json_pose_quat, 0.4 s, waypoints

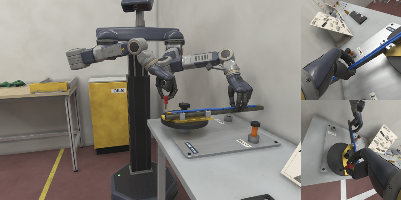R 546 7 154, 0 0 -100, 48 88 0, 12, tips 15 33 124, 24 58 125, 5 61 125, -10 43 56, -22 42 51. L 631 288 103, 1 0 -100, -100 0 -1, 13, tips 15 -31 124, 24 -59 125, 7 -59 125, -10 -40 61, -21 -40 55. Base. Camera 1326 -241 345, -94 22 -24, 23 97 -1
{"right": {"position": [0.546, 0.007, 0.154], "rotation": [0.001, -0.248, -0.969, -0.001], "gripper": 0.012, "thumb": [0.015, 0.033, 0.124], "index": [0.024, 0.058, 0.125], "middle": [0.005, 0.061, 0.125], "ring": [-0.010, 0.043, 0.056], "little": [-0.022, 0.042, 0.051]}, "left": {"position": [0.631, 0.288, 0.103], "rotation": [0.003, -0.705, 0.709, -0.003], "gripper": 0.013, "thumb": [0.015, -0.031, 0.124], "index": [0.024, -0.059, 0.125], "middle": [0.007, -0.059, 0.125], "ring": [-0.010, -0.040, 0.061], "little": [-0.021, -0.040, 0.055]}, "base": [0.000, 0.000, 0.000]}

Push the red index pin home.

{"right": {"gripper": 0.001, "thumb": [0.018, 0.059, 0.113], "index": [0.021, 0.045, 0.119], "middle": [0.005, 0.048, 0.118], "ring": [-0.010, 0.043, 0.055], "little": [-0.021, 0.041, 0.052]}, "left": {"position": [0.639, 0.285, 0.102], "rotation": [-0.001, -0.691, 0.722, -0.001], "gripper": 0.000, "thumb": [0.016, -0.045, 0.119], "index": [0.023, -0.052, 0.123], "middle": [0.006, -0.051, 0.122], "ring": [-0.010, -0.041, 0.058], "little": [-0.021, -0.041, 0.052]}}
